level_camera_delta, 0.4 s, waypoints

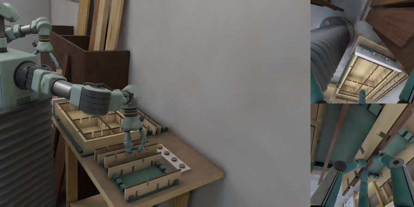R -32 629 1031, 15 97 -21, 53 -25 -81, 22, tips 0 1 142, 21 18 148, -21 18 147. L -616 450 1577, 0 100 0, 0 0 100, 142, tips 0 109 127, 95 -55 129, -95 -55 129. Base. Camera 715, 4 37 93, 99 -11 0

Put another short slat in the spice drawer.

R499466501500500500497t500519485i494482495m505482495 L500500500t500500500i501499499m499499499 B500500500
